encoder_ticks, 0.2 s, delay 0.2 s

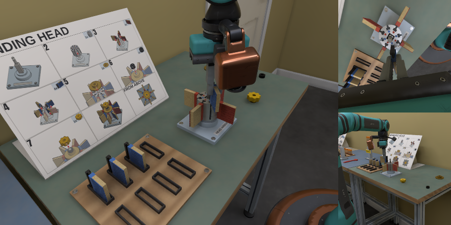R joints -50 -12 109 0 84 -109, 363 360 140, 0 0 -100, -35 -94 0, 10. Camera -6 640 408, 74 -33 -59, -43 -90 -4
1478,1909,3283,2047,2999,805,10

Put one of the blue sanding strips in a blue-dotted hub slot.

1477,1910,3294,2047,2987,805,0
